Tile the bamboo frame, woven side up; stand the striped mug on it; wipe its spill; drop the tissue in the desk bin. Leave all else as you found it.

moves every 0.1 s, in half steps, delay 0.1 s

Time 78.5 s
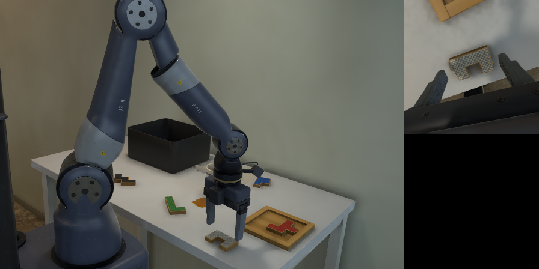C516 R519624462501600501570500428086e469498450

hold
hold
hold
hold
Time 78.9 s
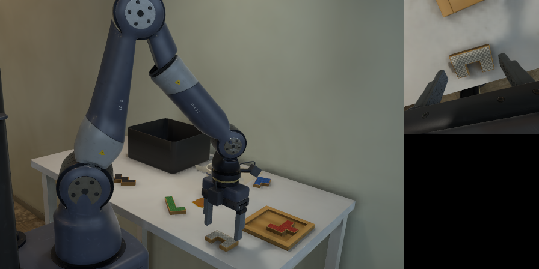C516 R518624462501600501573500431086e468498450

hold
hold
R500500500
hold
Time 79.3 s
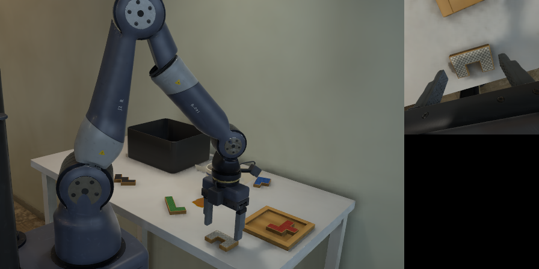C516 R518624462501600501573500431086e468498450

hold
R500504500
R502508499
R502514499499500503500
